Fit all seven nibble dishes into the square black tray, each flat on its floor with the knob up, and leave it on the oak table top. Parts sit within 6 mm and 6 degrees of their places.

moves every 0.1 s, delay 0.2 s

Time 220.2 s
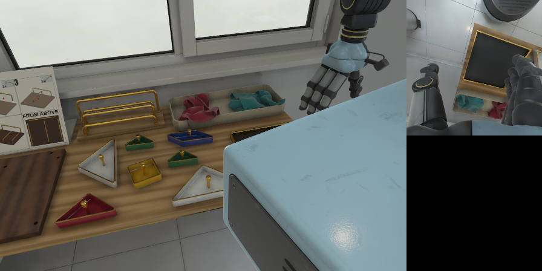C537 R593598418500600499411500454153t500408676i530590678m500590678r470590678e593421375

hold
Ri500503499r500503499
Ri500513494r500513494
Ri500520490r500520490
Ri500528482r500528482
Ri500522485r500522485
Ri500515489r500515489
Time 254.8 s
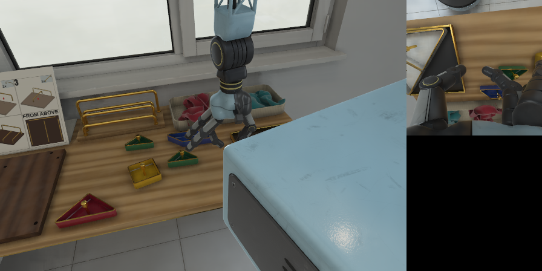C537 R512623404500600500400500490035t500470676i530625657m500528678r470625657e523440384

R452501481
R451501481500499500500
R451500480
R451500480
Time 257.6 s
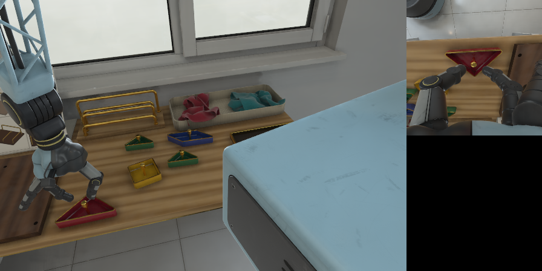C537 R410632364500600500401500487035t500470676i530625657m500528678r470625657e457462332

R501509499
R501512499
R500513500
R500513500
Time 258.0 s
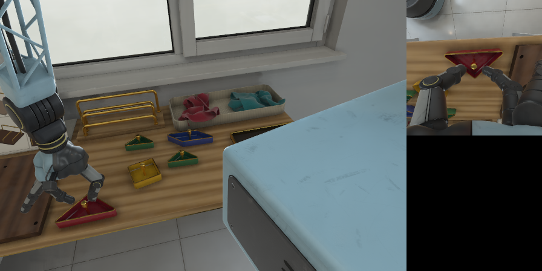C537 R410635364500600500401500487035t500470676i530625657m500528678r470625657e456464332

R500510500
R500507500
R500503500
hold
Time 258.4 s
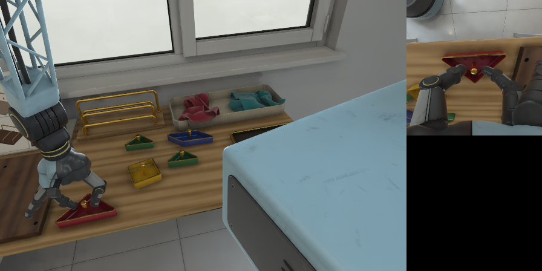C537 R410640364500600500401500487035t500470676i530625657m500528678r470625657e455468333

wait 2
Rt500504500m500496500
Rt500505500m500495500
Rt500505500m500495500
Rt500505500m500495500
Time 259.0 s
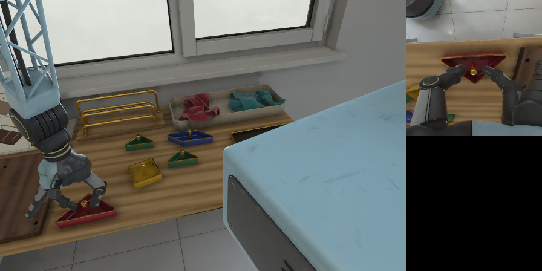C537 R410640364500600500401500487034t500470676i530625657m500527678r470625657e455469333

Rt500505500m500495500
Rt500505500m500495500
Rt500505500m500495500
Rt500505500m500495500
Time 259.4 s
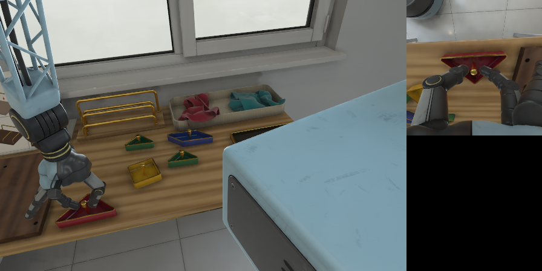C537 R410640364500600500401500487022t500476676i530625657m500521678r470625657e455469333

Rt500505500m500495500
Rt500499500m500495500
Rt500504498i500499501m500493497r500499501
Rt500511495i500493506m500483492r500493506
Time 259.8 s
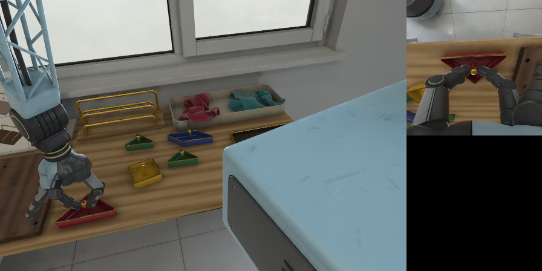C537 R410640364500600500401500487013t500481676i530625657m500516679r470625657e455469333

Rt500519492m500474487
Rt500520491i500493506m500473486r500493506
Rt500519492i500492506r500492506
Ri500492506r500492506
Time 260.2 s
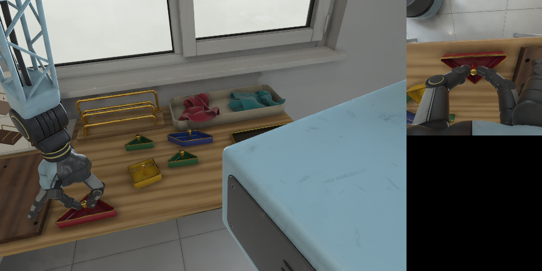C537 R410640364500600500401500487010t500481675i530619661m500514678r470619661e455469333

Ri500492506r500492506
Ri500492505r500492505
Ri500492505r500492505
R500498500i500493504r500493504
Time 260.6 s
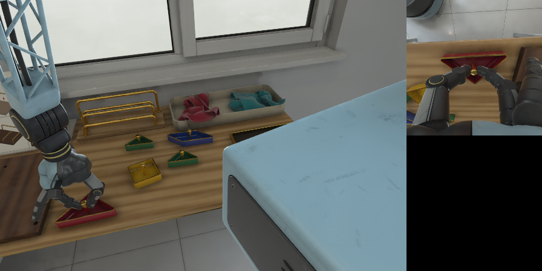C537 R410640364500600500401500487010t500482675i530611668m500514678r470611668e455469333

R500495501500500501500i500493504r500493504
R500490501
R501485501i500495503m500473486r500495503
R500480500
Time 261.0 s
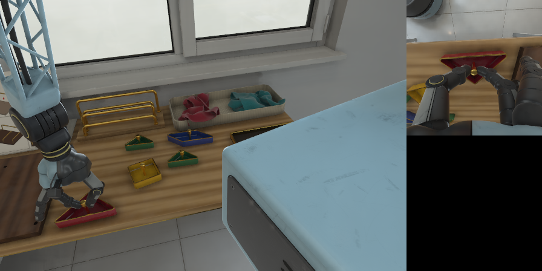C537 R410639364499600500401499487009t500482675i530602673m500515678r470602673e455469333

R501476499
R503471501
R508469505500499500500
R517473511500497500500
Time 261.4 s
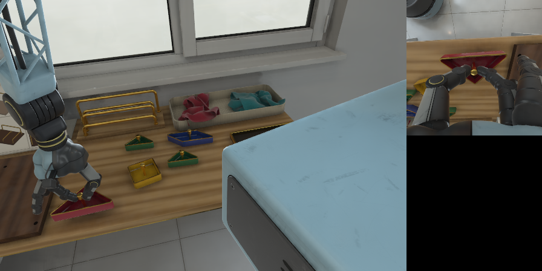C537 R410631364499600500401499487009t500482675i530599675m500514678r470599675e457462332

R527482518500495499500
R535491523499494499500
R539496525499493500500
R539498525500493500500e520491526
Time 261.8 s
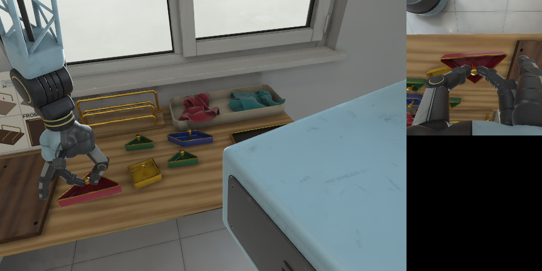C537 R418621369499600500402499482009t500482675i530598675m500514678r470598675e463451335

R539499524500493500500
R538500524500494499500
R539501525500494499500
R539500524500493500500
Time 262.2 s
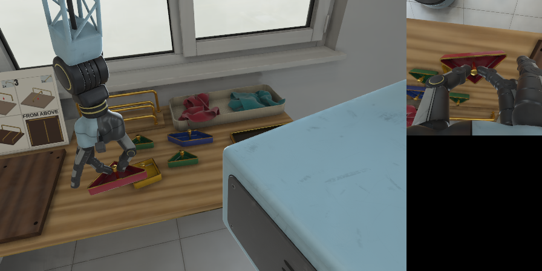C537 R434621379499600499404499472009t500482675i530598675m500514678r470598675e472447347

R539499523500493500500
R539499524500493500500
R539499524500493500500
R539499524500494500500
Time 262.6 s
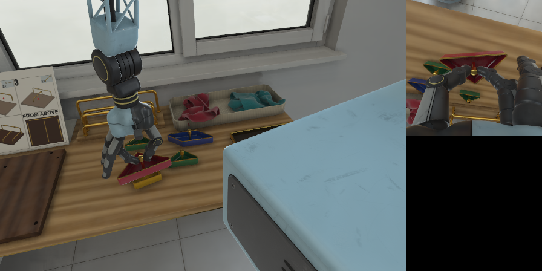C537 R451621389499600500407499463009t500482675i530598675m500514678r470598675e482445358

R538499524500494500500e526497521
R538499524500494499500
R538500524500493499500
R539500524500493500500
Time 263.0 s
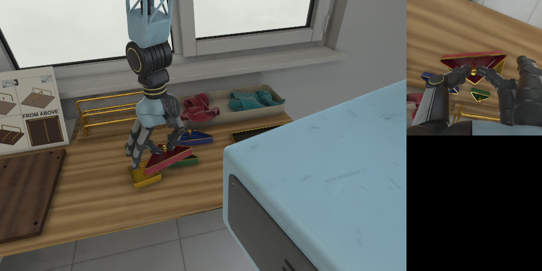C537 R467621399499600500411499454009t500482675i530598675m500514678r470598675e494444368

R540500525500493500500
R539499525500493500500
R538499524500494500500
R539499524500494500500
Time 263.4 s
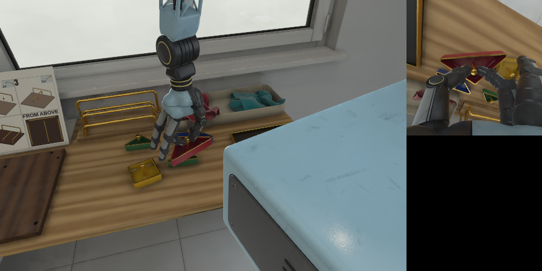C537 R483621409500600499417499445009t500482675i530598675m500514678r470598675e506443377

R539500524500493500500
R539500524500493500500
R538500524500494500500
R539500524500494500500
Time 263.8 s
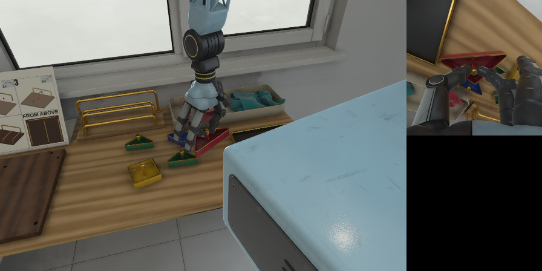C537 R499622419500600499423499437009t500482675i530598675m500514678r470598675e521444385

R539500524500493500500e535504513
R539500525500493500500
R538500524501493500500
R536501522501494500500
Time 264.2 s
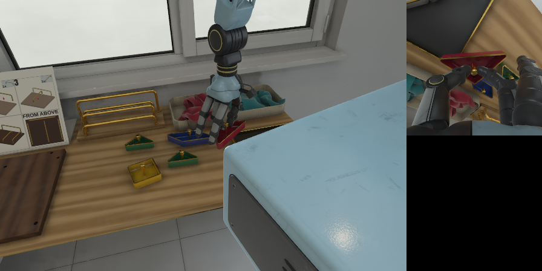C537 R515622429500600499429499429009t500482675i530598675m500514678r470598675e536445391

R532503520500495500500
R526508516500496500500
R519514512500496500500
R511516507
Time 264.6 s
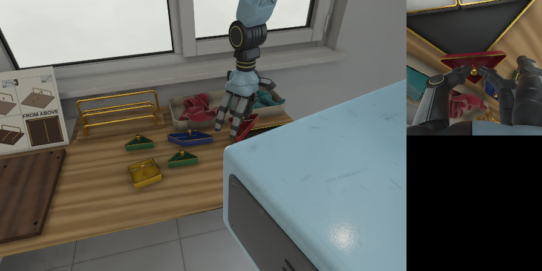C537 R529623438500600499435499424009t500482675i530598675m500514678r470598675e550448395

R504515503
R501513500
R499508500
R500504500
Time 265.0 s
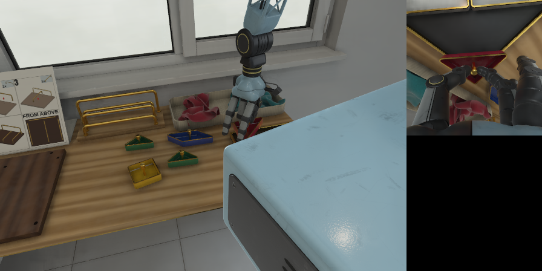C537 R533630441500600499437499422009t500482675i530598675m500514678r470598675e555454398

R500501500
hold
hold
hold
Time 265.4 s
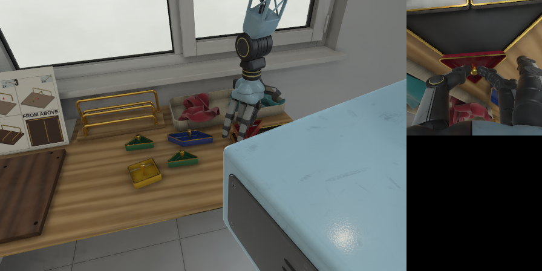C537 R533632441500600499437499422009t500482675i530598675m500514678r470598675e555456399

R500501500
R499503500
R499505500
R499507500
R500508500
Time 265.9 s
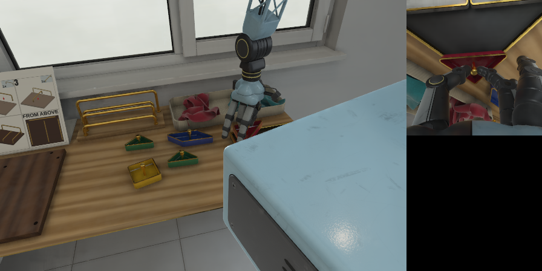C537 R533633441500600499437499422009t500482675i530598675m500514678r470598675e554457399

R500509500
R500509499
R500509499
R499507500
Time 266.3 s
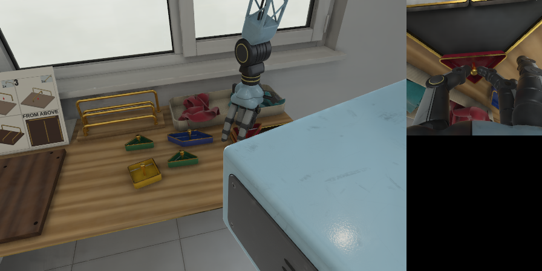C537 R533636441500600499437499422009t500482675i530598675m500514678r470598675e554460400

R499504500
R500502499
hold
hold
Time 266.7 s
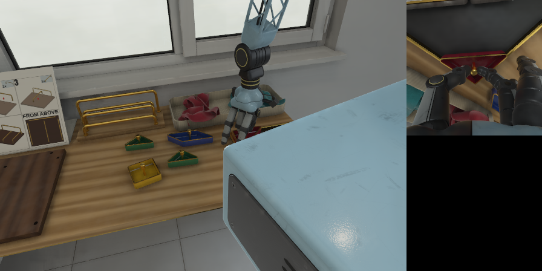C537 R533639441500600499437499422009t500482675i530598675m500514678r470598675e553463401

R500500500
Rt500514495m500479491
Rt500505498m500493497
Rt500499500m500501500
hold
Rt500499500
Rt500499500m500500499
Rt500497500m500502500
Rt500493500i500509495m500508500r500509495
Rt500490500i500515491m500510500r500515491
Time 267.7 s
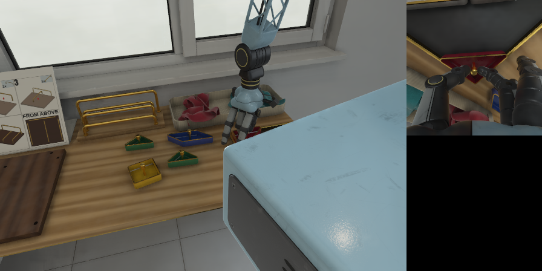C537 R533639441500600499437499422014t500479676i530598675m500517678r470598675e553463401

Rt500494500i500519487m500507500r500519487
Ri500516488r500516488
Ri500511491r500511491
Ri500508493r500508493
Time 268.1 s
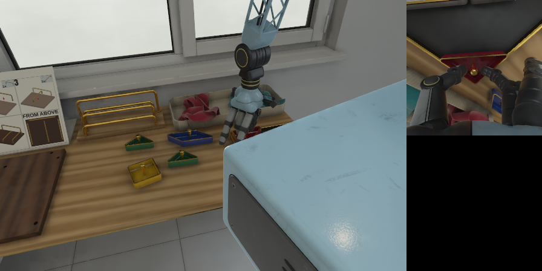C537 R533639441500600499437499422031t500472676i530614666m500525678r470614666e553463401

Ri500505496r500505496
hold
hold
R500497500t500498500m500503500
R500492500e496493497
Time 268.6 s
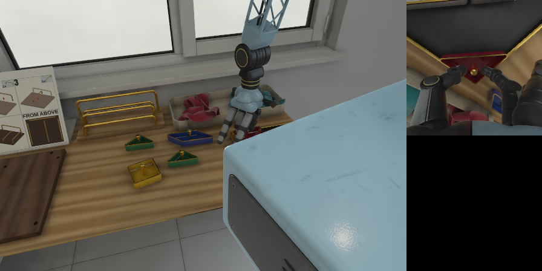C537 R533639441500600499437499422031t500472676i530625657m500525678r470625657e553463401

R500486500
R499481499
R498475498500501500500
R494472497
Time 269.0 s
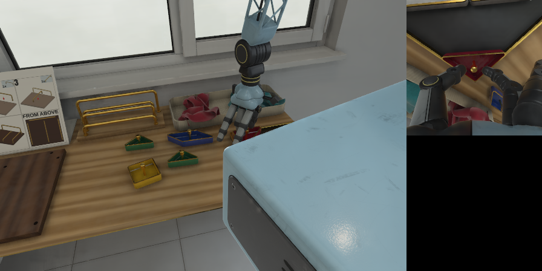C537 R533635441500600499437499422035t500470676i530624657m500528678r470624657e552460400

R481474492500503500500
R468481485500504500500
R458490481500505500500
R455496481500506500500
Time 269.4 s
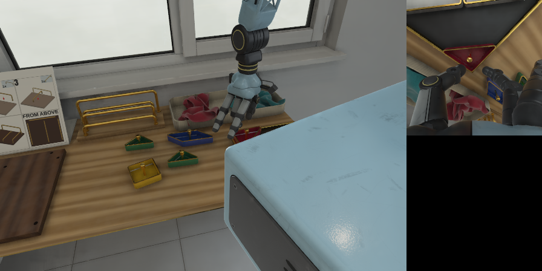C537 R528625438499600500435499424035t500470676i530624657m500528678r470624657e551451396

R454499480499506500500
R454500479499506499500
R454500479500506500500
R454500479500506500500
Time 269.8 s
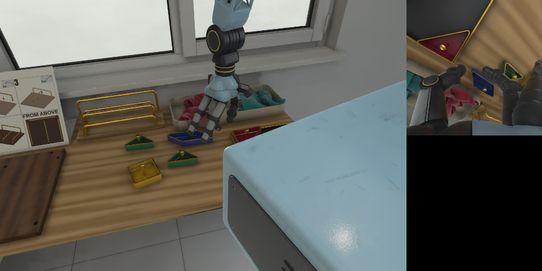C537 R509623430500600500429499430035t500470676i530624657m500528678r470624657e536447392

R455500479500506500500
R455500479500506500500
R455500478500506500500
R455500478500505500500
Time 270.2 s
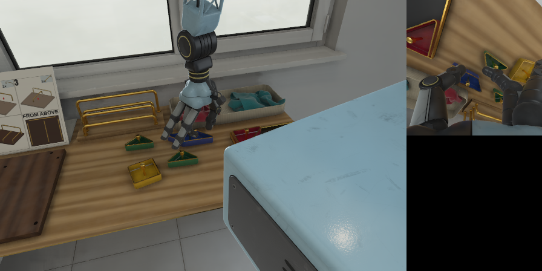C537 R490623422500600500423500437035t500470676i530624657m500528678r470624657e520447386

R455500479500506500500e463502480
R454499480500506500500
R453499480500506500500
R455500480500506500500
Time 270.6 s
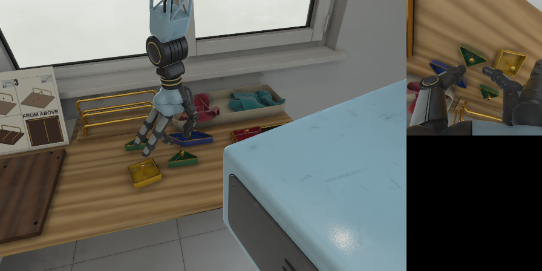C537 R471623413500600500417500444035t500470676i530624657m500528678r470624657e504448378

R457501481500505501500
R460503482500505501500
R467507485500504500500
R475511488500503500500
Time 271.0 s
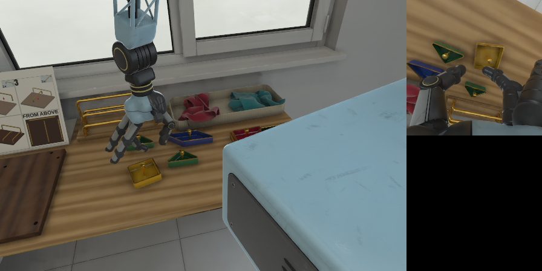C537 R453623405500600500413500451035t500470676i530624657m500528678r470624657e491450370

R486515493
R495516498
R500513500
R500508500e496507499
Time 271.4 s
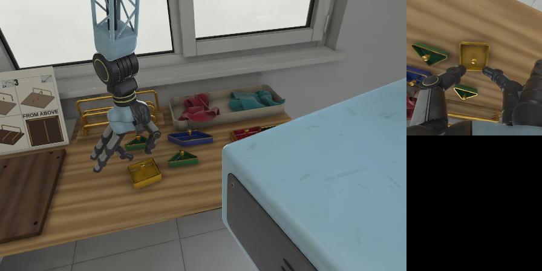C537 R443628401500600500411500454035t500470676i530624657m500528678r470624657e483455365

R500503500
hold
hold
R501503500
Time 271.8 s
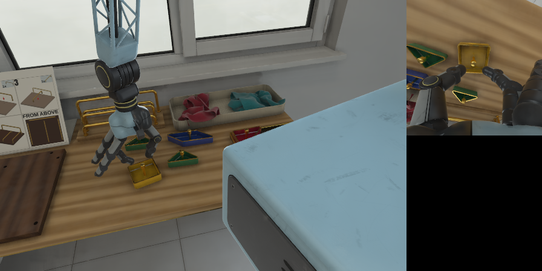C537 R443631401500600500411500454035t500470676i530624657m500528678r470624657e482458365

R501506499
R501510499
R501513500
R500515500
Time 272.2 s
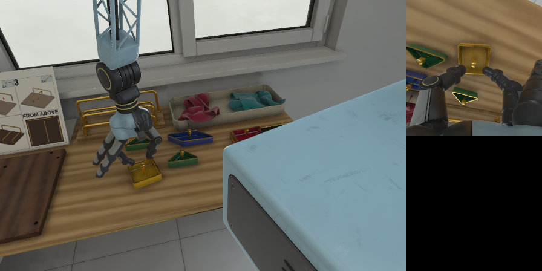C537 R444633401500600500411500454035t500470676i530624657m500528678r470624657e481459366

R500514500
R500512499
R500508500
hold
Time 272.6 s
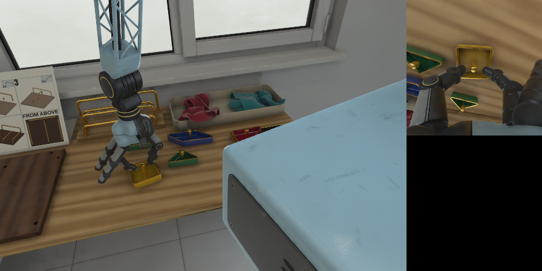C537 R444639401500600499411500454035t500470676i530624657m500528678r470624657e480464367

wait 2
Rt500503500m500497500
Rt500505500m500496500
Rm500496500
Rt500505500m500496500
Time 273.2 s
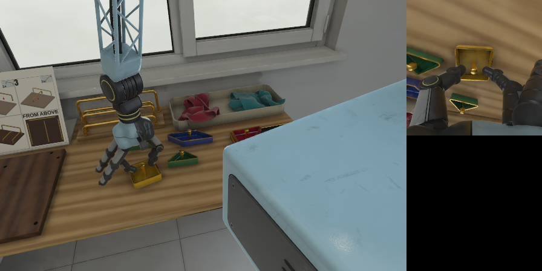C537 R444640401500600500411499454035t500470676i530624657m500528678r470624657e480466367

Rt500505500m500496500
Rt500505500m500496500
Rt500505500m500496500
Rt500505500m500496500
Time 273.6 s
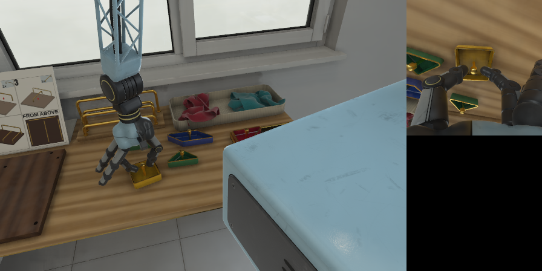C537 R444640401500600500411499454024t500476676i530624657m500523678r470624657e480466367

Rt500505500m500496500
Rt500499500m500496500
Rm500496500
Rt500504499m500496499
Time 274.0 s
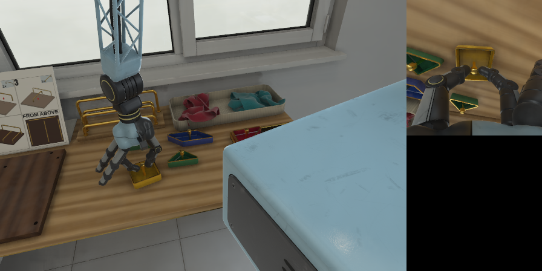C537 R444640401500600500411499454015t500481676i530624657m500519678r470624657e480466367

Rt500512496i500497503m500486494r500497503
Rt500519493i500493506m500476489r500493506
Rt500519492i500492506m500473487r500493506
Ri500492506m500473487r500492506
Rt500518492i500492506r500492506
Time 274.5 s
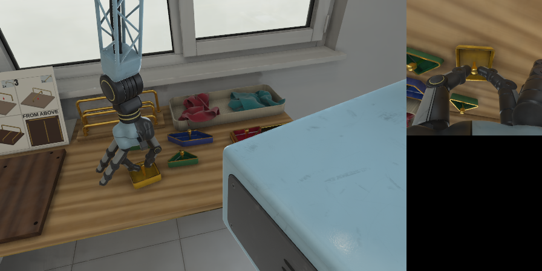C537 R444640401500600500411499454010t500482675i530622659m500516677r470622659e480466367

Ri500492505m500473487r500492506
Ri500492505r500492505
R500498500i500492505r500492505
R500495500i500492505r500494504
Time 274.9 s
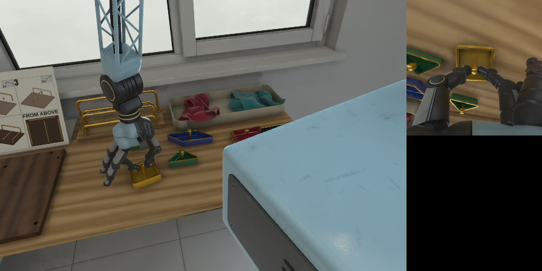C537 R444640401500600500411499454010t500483675i530612667m500516677r470613667e480466367

R500490500499500499500i500492505r500493504
R500485500i500492504
R500480500500500500500r500497501
R501475500r500497501
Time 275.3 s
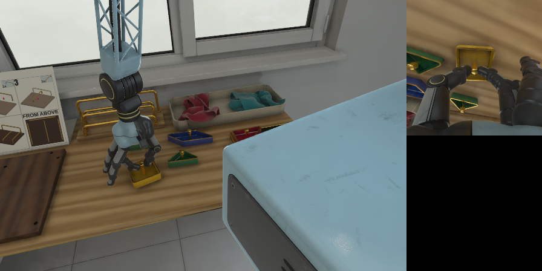C537 R444639401500600499411500454010t500483675i530602673m500516677r470605672e480465367

R504471501i500497501r500497501
R507467504500499500500r500496502
R518471507500498500500r500495502
R530480511500496500500
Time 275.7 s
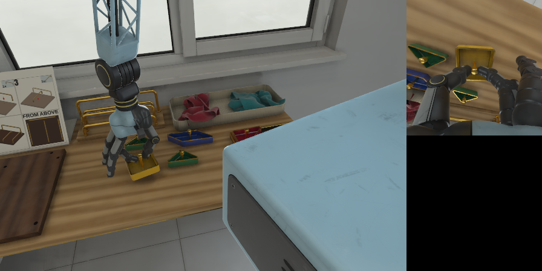C537 R444629401500600499411500454010t500483675i530597675m500516677r470599674e483456365

R540490514499494499500
R543496516499494499500
R543499516499494500500
R543499516500494500500
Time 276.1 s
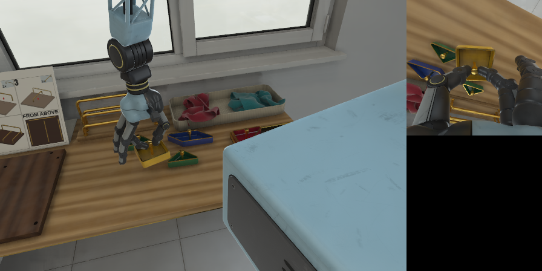C537 R455620405500600500414500449010t500483675i530595676m500516677r470594676e492447368

R544499516500494500500
R544499515500494500500
R544500515500494500500e529496515
R543499516500494500500
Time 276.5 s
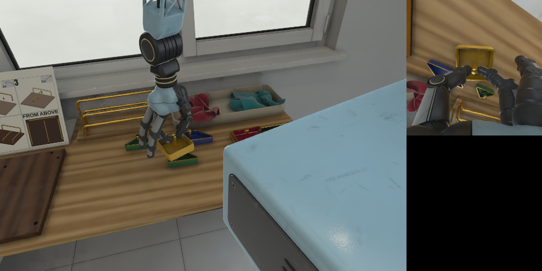C537 R473620411500600499419500441010t500483675i530595676m500516677r470594676e504445376

R543499515500494499500
R544499516500494500500
R544499516500494500500
R544499516500494500500
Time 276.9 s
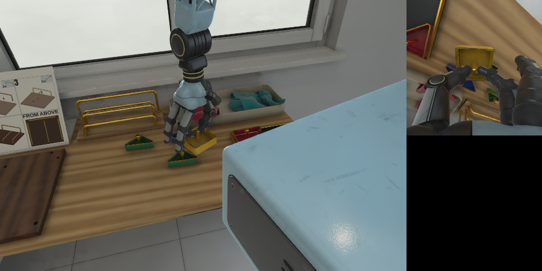C537 R491620418500600499425500434009t500483675i530595676m500516677r470594676e517443383

R543499516500494500500
R543499516500494500500
R544499517500495500500
R544499517500495500500
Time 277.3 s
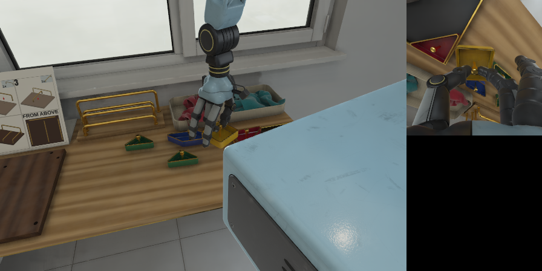C537 R509620424500600499431500428009t500483675i530595676m500516677r470594676e533443389

R544499517500494500500
R544500516500494500500e536502507
R544500515500494500500
R544500515500494500500
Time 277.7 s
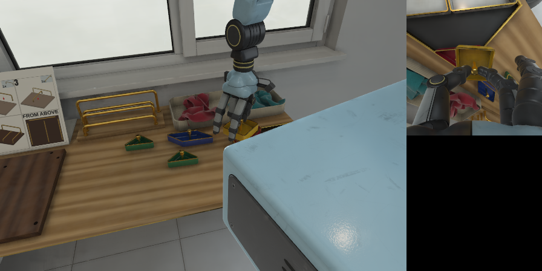C537 R528620431500600499437500422009t500483675i530595676m500516677r470594676e549443393

R542501515500494500500
R538505514500495500500
R529510510500496500500
R520515507
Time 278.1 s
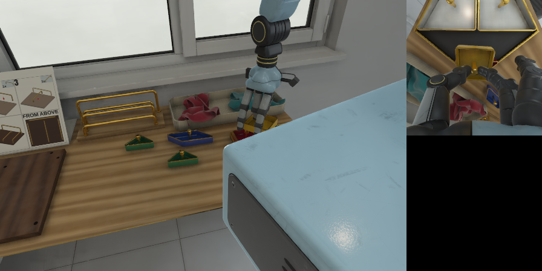C537 R546620438500600499444499417009t500483675i530595676m500516677r470594676e565445395

R511518503501499500500
R504517501
R500513500
R500508500
